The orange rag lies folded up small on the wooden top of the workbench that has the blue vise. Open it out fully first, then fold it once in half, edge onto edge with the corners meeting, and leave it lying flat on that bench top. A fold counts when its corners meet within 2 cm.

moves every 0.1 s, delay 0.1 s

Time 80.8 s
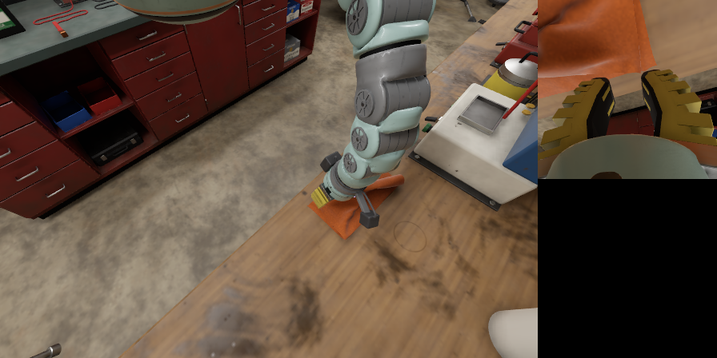C558 R539611309490598517414500449029e538527324

Re504508511
hold
Re506509510
hold
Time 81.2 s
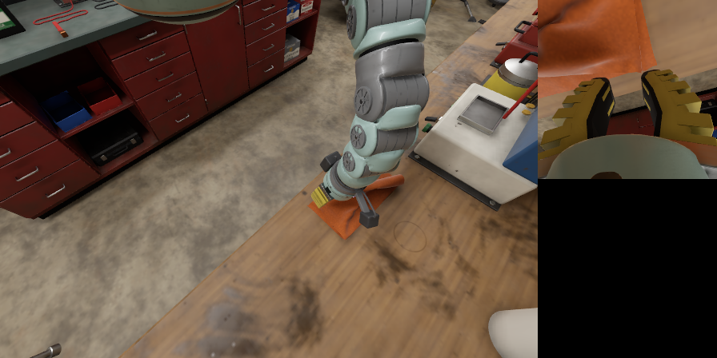C558 R538611309491598517414501449029e539528326

Re507507508
Re508509509
R500500500e509510511
Re508510509
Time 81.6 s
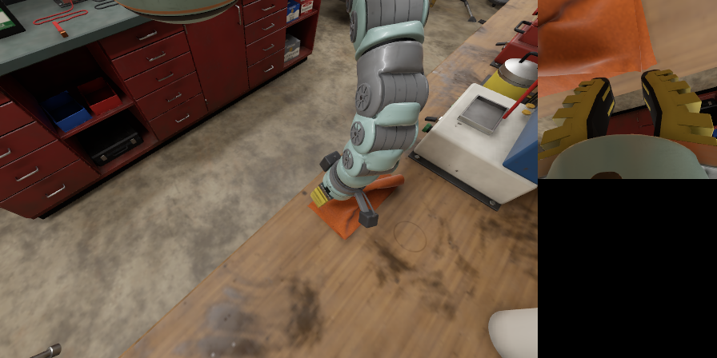C558 R538611309490598517414501449029e541531330

R500500499500500501500e508511507
Re508512508
Re507512508
Re506513510
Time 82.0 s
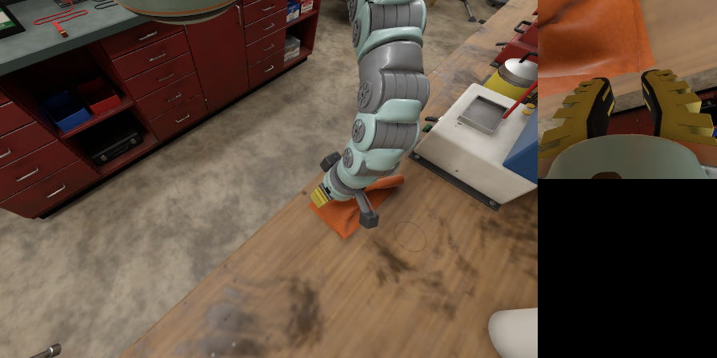C558 R538611309490598517414500449029e544536333

hold
R500500500
hold
hold
